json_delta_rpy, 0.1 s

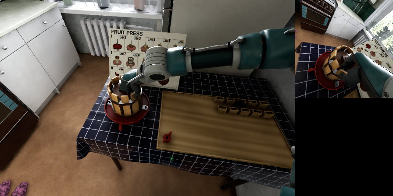R 505 71 181, 1 1 -100, 70 71 2, 5, tips 14 35 124, 24 55 125, 6 55 125, -10 43 56, -22 42 51. Base. Camera 131 0 597, 65 2 -76, 4 -100 0

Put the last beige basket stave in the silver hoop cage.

{"arm": {"position": {"x": 0.1, "y": 0.0, "z": 0.9}, "grip": 0.00, "thumb": {"thumb_x": 0.1, "thumb_y": -6.1, "thumb_z": 1.0}, "index": {"index_x": 1.0, "index_y": 4.0, "index_z": 1.0}, "middle": {"middle_x": -0.5, "middle_y": 3.1, "middle_z": 1.1}}}
